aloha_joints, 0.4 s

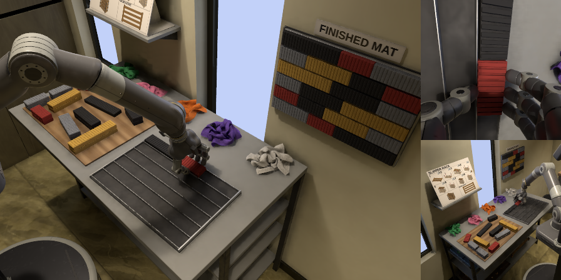R joints 26 51 10 84 -5 37 -49, 733 -194 40, 28 7 -96, 92 26 29, 39, tips 0 -32 176, 30 31 178, 0 31 178, -30 31 178. Torso joints 730. Base. Camera 292 -976 955, 42 62 -66, 83 -55 1
[0.459, 0.886, 0.168, 1.468, -0.088, 0.640, -0.863, 0.26, 0.000, -0.032, 0.176, 0.030, 0.031, 0.178, 0.000, 0.031, 0.178, -0.030, 0.031, 0.178, 0.730, 0.000, 0.000, 0.000]

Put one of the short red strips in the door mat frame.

[0.457, 0.887, 0.168, 1.472, -0.088, 0.641, -0.862, 0.29, 0.000, -0.035, 0.176, 0.030, 0.033, 0.179, 0.000, 0.034, 0.178, -0.030, 0.034, 0.178, 0.730, 0.000, 0.000, 0.000]
